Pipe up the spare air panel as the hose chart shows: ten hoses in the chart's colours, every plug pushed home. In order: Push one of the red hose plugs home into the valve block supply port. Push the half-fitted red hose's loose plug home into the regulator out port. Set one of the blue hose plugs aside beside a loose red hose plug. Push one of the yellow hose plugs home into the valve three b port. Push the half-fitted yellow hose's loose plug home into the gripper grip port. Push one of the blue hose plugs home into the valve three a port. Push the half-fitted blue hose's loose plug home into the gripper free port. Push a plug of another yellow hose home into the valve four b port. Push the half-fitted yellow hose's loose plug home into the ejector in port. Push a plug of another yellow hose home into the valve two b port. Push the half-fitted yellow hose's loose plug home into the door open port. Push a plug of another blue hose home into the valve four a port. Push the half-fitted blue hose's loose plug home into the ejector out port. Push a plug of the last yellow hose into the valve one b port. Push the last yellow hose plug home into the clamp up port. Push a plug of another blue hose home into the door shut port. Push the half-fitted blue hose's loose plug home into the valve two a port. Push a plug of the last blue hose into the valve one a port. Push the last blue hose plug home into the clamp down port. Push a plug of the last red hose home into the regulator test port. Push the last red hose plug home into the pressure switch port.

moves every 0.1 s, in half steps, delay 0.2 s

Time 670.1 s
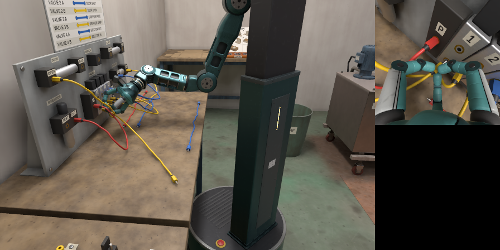C524 R413593503420554475476510597010t500486638i508505634m486508638e520572535

hold
hold
hold
hold
R493502501
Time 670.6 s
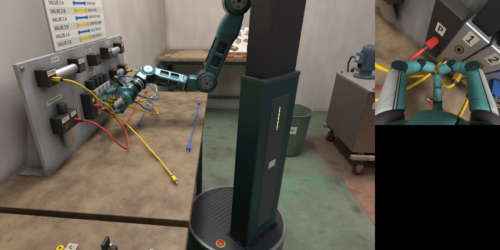C524 R413593503420554475476510597010t500486638i508505634m486508638e520572535

R492504503
hold
hold
hold
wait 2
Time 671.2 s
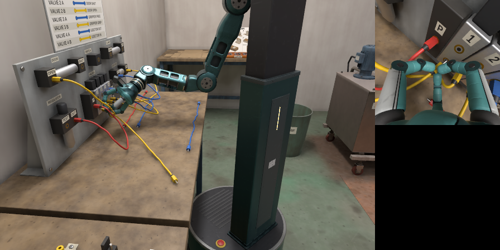C524 R413593503420554475476510597010t500486638i508505634m486508638e520572535

R493504501
R493506501
hold
hold
hold
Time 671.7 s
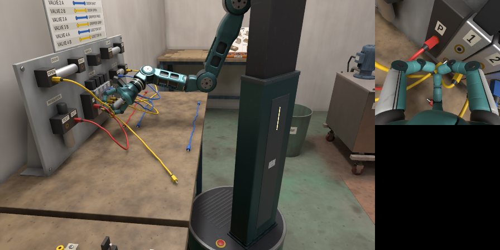C524 R413593503419554475476510597010t500486638i508505634m486508638e520572535

hold
hold
R493504501
R491506501
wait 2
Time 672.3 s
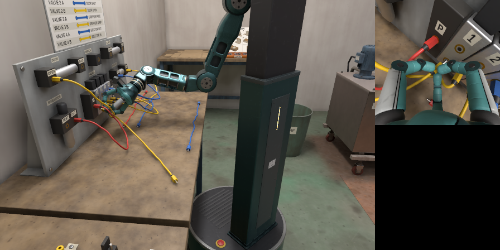C524 R412593503420554475476510597010t500486638i508504634m486508638e520572535

hold
hold
hold
Rt500507495i497498499m509495494
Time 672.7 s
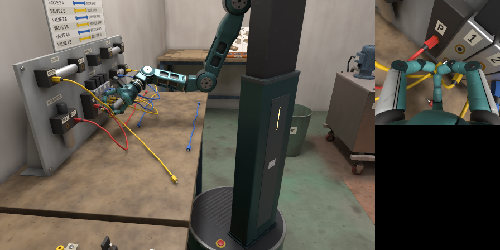C524 R412594503419554475476510597010t500486638i508504633m486508638e520572535

Rt500510493i494497496m513493491
R491504501i494496496
Rm513492490
R493502501
R492498503501502503500t500511493i499499500
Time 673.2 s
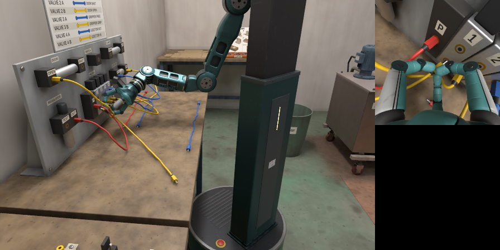C524 R412594503420554475476510597006t500486638i504502630m486508638e520572535

R493492506
R492488508502504505500
R492486510
R491482511501504507500
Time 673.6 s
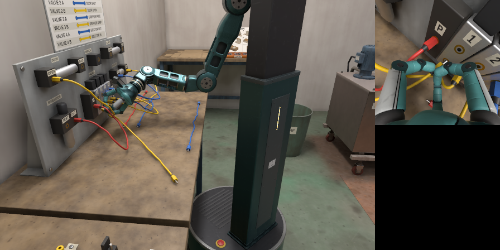C524 R412593503419553475476509597005t500486638i502501630m486508637e520572535

hold
R488490508501504507500
R487494510
R487494510500504504500
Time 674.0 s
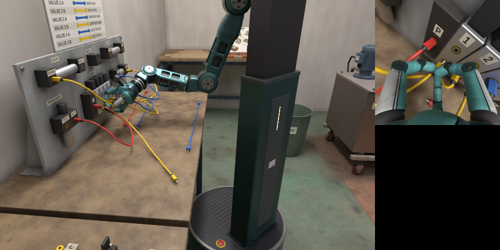C524 R413592504417551476477508597005t500486638i502501630m486508638e521572535

hold
hold
R489492506
hold
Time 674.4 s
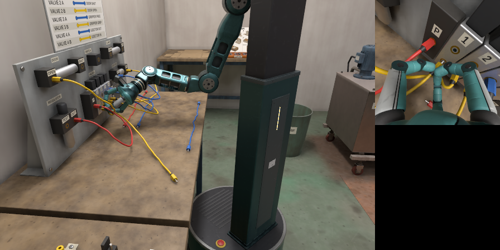C524 R412592504416550478479508597005t500486638i502501630m486508638e522573535

hold
hold
R488492508
R487492510
R485492511
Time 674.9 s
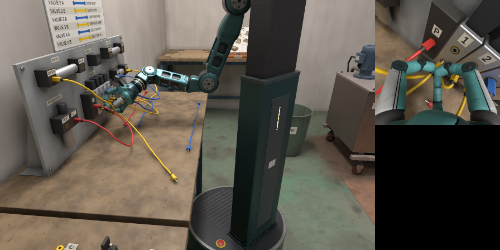C524 R412591504416550478479508597005t500486638i502501630m486508638e522573535

R485490511
R483490510
hold
hold
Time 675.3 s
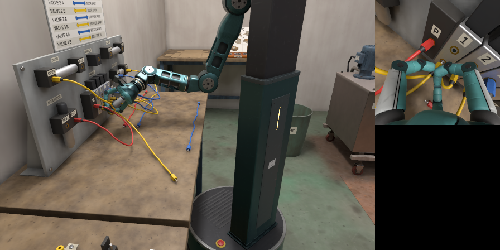C524 R412591504416550477479508597005t500486638i502501630m486508638e522573535

hold
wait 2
R485492511
R484490513
hold
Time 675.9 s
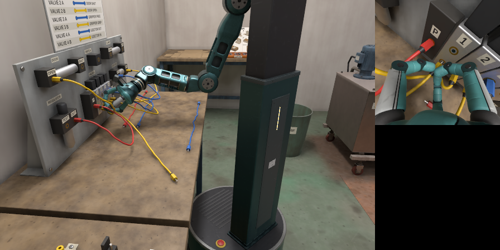C524 R412591504416550478479508597005t500486638i501501629m486508638e521572535

R482490512
R482490512
hold
R483492510
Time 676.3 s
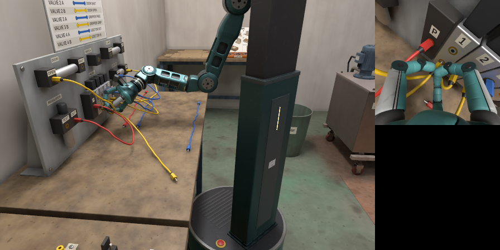C524 R411591505416550478479508597005t500486638i502501629m486508638e521572535

hold
hold
hold
hold
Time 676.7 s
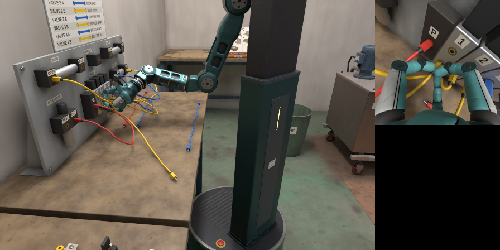C524 R411591505416550477479508597005t500486638i502501629m486508638e521572535

hold
R482492512
R482490512
hold
R479490513
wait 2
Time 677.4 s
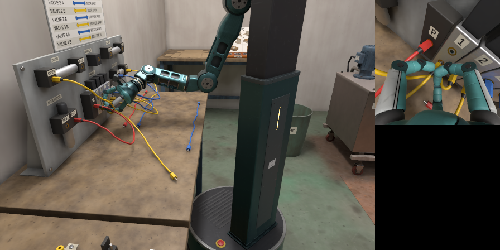C524 R411591505416550477479508597005t500486638i502501629m486508638e521572535

R480492511
hold
hold
hold
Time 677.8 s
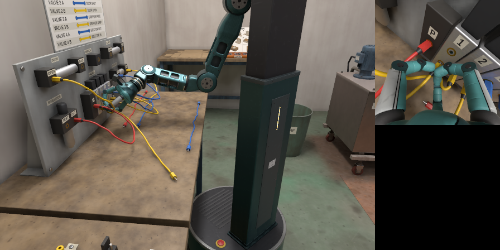C524 R411591505416550477479508597005t500486638i502501629m486508638e520572535

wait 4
R479490513
hold
hold
R480492511
hold
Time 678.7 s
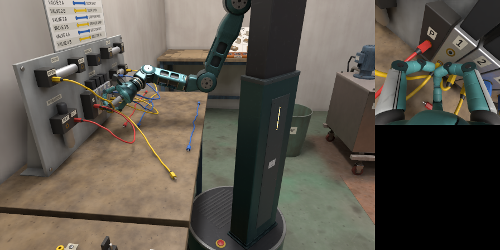C524 R411590505416550477479508597005t500486638i501501629m486508638e520572535

R480490511
hold
hold
R480492511
hold
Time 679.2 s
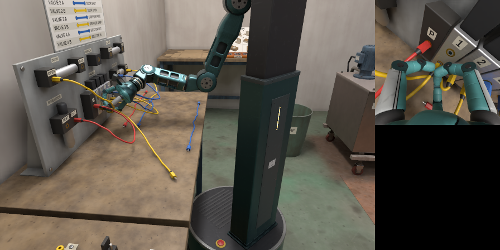C524 R410590505416550477479508597005t500486638i501501629m486508638e520572535

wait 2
R485494509t500510493i501500502m513492491
R491496507t500505496i506504505m507496495
R491498505t500498498i512507507m501499498
Rt500496499i513508507m498501499
R493496506t500496499
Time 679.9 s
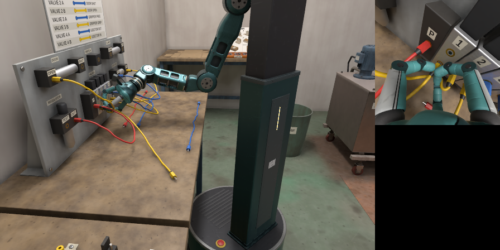C524 R410590505416549478479508597006t500486638i502501630m486508638e520572535

Rt500497499i509505504m498501500
Rt500497499i510506504
Ri510506504
Ri511506505
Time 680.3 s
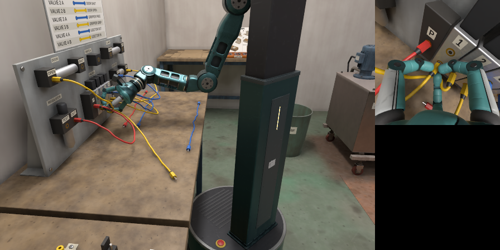C524 R410591505416549478480508598015t500482636i510506634m484509636e521572535

Ri511507506
Rt500499501i512507506
R491494505i512507506
R491494505i512507506
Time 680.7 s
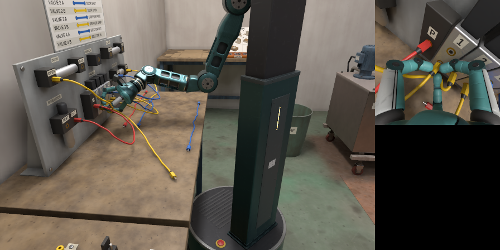C524 R411591505415549478480508598018t500481635i512507634m484509636e521572535

R494496504501502503500t500500501i512507506
R498496504502504505500i512507506m499500501
R504500502503508508500t500500501
R509502499502512510500
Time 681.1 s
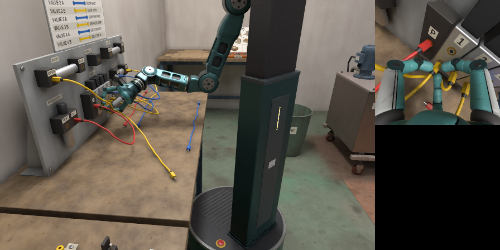C524 R411591505414548480481508598020t500481636i516509636m484509636e522573535

R512504498502512510500t500499501
R512506496501506507500i497498499
R510506498500502504500t500502499i493496495m503498498
R503504497501502503500t500505497i489494492m507496495
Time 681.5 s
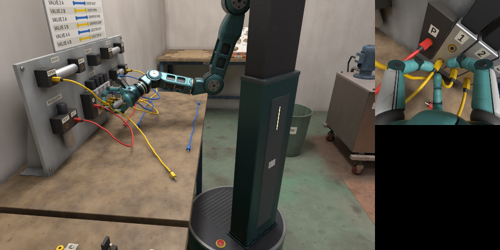C524 R413591505410542487488505599028t500482637i525514640m483510637e528574534

R501502498t500507495i488493491m510494493
Rt500498501i497498500m498501501
Rt500495503m494503504
Rm495503504
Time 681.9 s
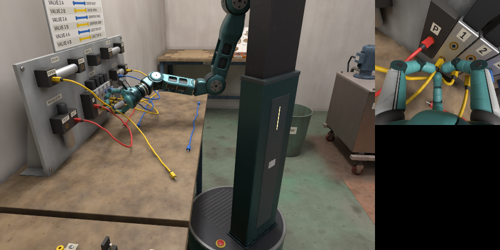C524 R414592504409540488489505599010t500487634i513508632m490506633e530575533

Rt500498501i498499502
Ri497498501
Rt500503499i498499499m502499499
Rt500511494i489494491m512493492
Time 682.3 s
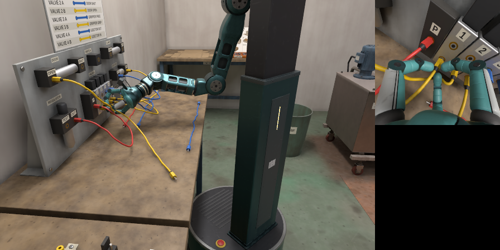C524 R414592504409540488489505599017t500483636i514508636m486508636e530575533

Rt500503501i499499500m502499501
Rt500503498i494496497m505497497
Rt500504498i495497499m506497497
Rt500503499i497498499m504498498
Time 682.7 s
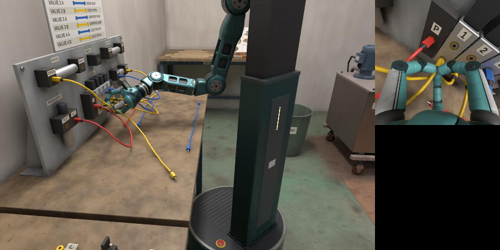C524 R414592504409540488489505599006t500488635i508505633m490506634e530575533

R497500501t500501500i499499501m502499500
R496500500t500502499m503498499
R490500502t500502499
R488498504
R483498504i499499500
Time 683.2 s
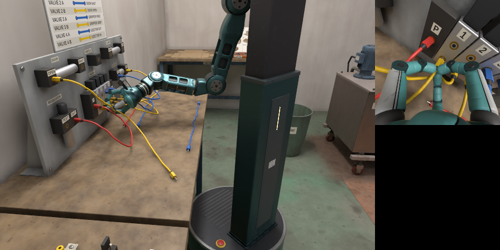C524 R414592504409540488489505599005t500488635i507504634m490506635e530575533

R476498505m502499499
R470498505t500501500i501500502m502499500
R466496508m501499500
R464496509t500502500i501500502m503498499
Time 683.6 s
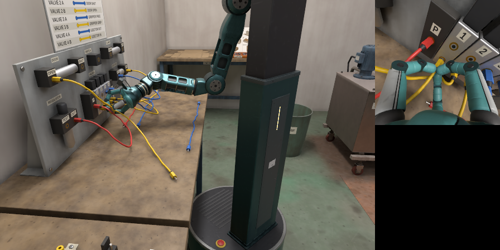C524 R413592504410541487488505599005t500487635i506503632m489506635e528575533

R461496510t500503499i500500501m504498498
R463496511t500503500
R463496511
R465494511
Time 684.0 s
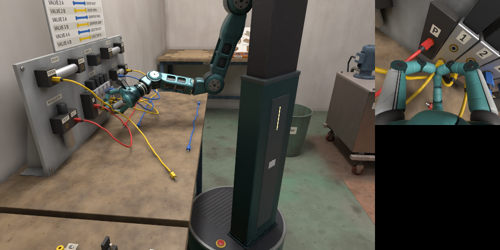C524 R412591504410541487488505599005t500487634i505503632m488507634e527574533

hold
R468496510m505497499
R472494510t500504500i499499501
R474494511m506496498
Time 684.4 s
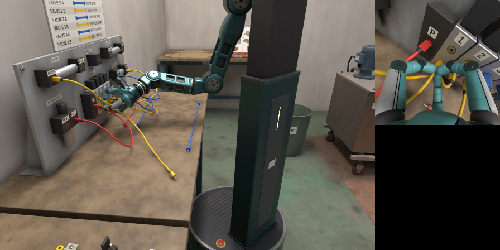C524 R411591505410541487488505599006t500487634i506503632m488507634e526574533

R474492511t500505499i498499500m507496497
R481494509i497498499
R490496509t500506498i496498498m508495496
R491496507m509495495
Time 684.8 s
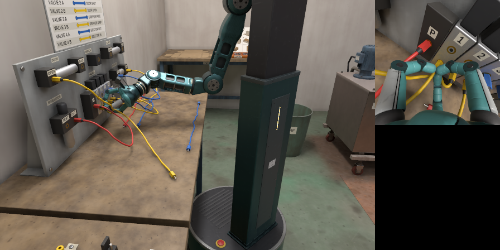C524 R411591505410541487488505599005t500487635i505503633m488507635e526574533

R491496507t500505498i498499499m507496496
Rt500504498i499500500m505497497
Rt500503499i501501501m504498498
hold
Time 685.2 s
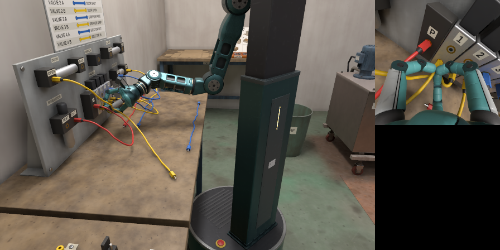C524 R412591505410541487489505599004t500487636i504503633m489507636e527574533

R491496507t500500499i504502502m501499498
R495496507t500494501i510506503m496502500
R498498506t500489502i514508503m491505501
R501498503t500489501i513507502m490506502
R506498500t500491500m491505501
R511498500t500493499m493504501
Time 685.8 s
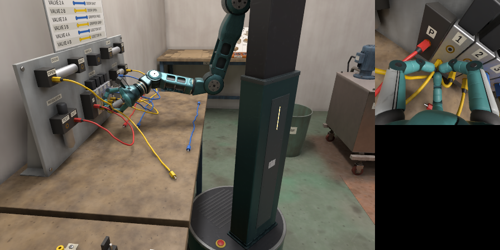C524 R412590505409541488489505599016t500483636i513507636m486508635e528574533

R514496502m495503501
R518490503
R527480509
R538468514500498500500t500499501
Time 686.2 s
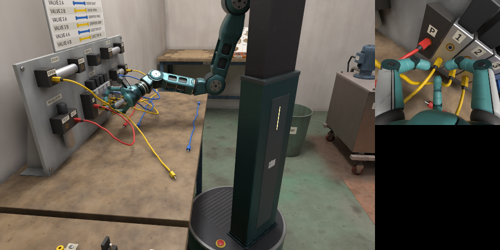C524 R414590505409540488489505599034t500474635i521512637m477513637e530575534

R547466507506492502500t500500501
R552472495511482505500t500503501m502499500
R550480484513476505500t500503500m503498499
R549486477515472506500
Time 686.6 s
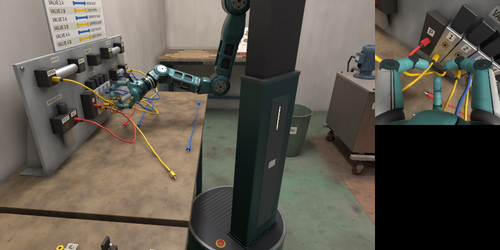C524 R422584507409540486487504599037t500473636i521512637m476514637e536576534

R544494468516470509500
R538498462516470509500
R534502456515468506500
R531506452515468506500
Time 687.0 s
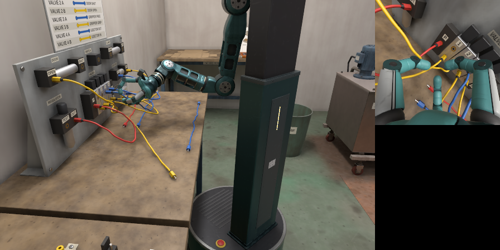C524 R432581502411537473467492594033t500475637i521512637m478512636e541577535

R528510449517468507500
R529512447517468507500
R529514445515466506500
R530516443515466506500
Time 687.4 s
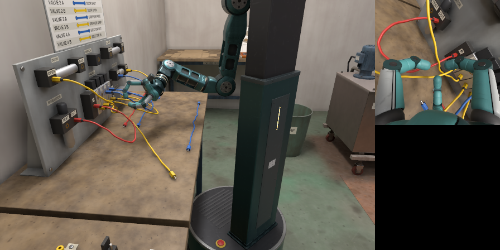C524 R440582491418537457447478582032t500475636i521512637m479512636e541577534

R530516443515466506500
R530516443516466504500
R530518443514466504500
R530518443513466505500
